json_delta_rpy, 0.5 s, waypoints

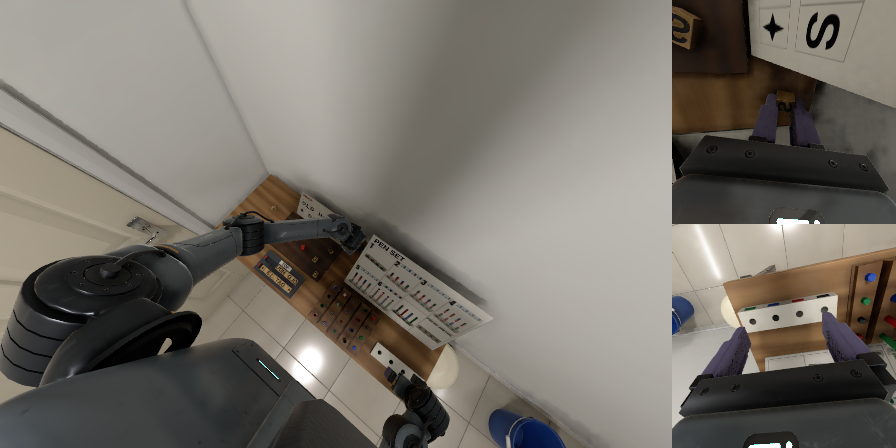R 160 -260 139, 0 0 -100, 0 100 0, 94. L 468 125 30, 21 -2 -98, 97 -11 21, 21. Base. Head 37 69. Camera 205 33 970, 29 22 -93, 60 -80 0

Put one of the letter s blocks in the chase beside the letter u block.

{"right": {"position": {"x": -0.2, "y": 0.7, "z": 0.0}}, "left": {"position": {"x": -56.8, "y": 47.1, "z": 51.7}, "rotation": {"roll": -0.4, "pitch": 0.5, "yaw": 33.6}, "grip": 0.14}, "base": {"forward": -0.1, "left": -0.1, "turn_left": 0.0}, "head": {"pan": -0.1, "tilt": 0.0}}
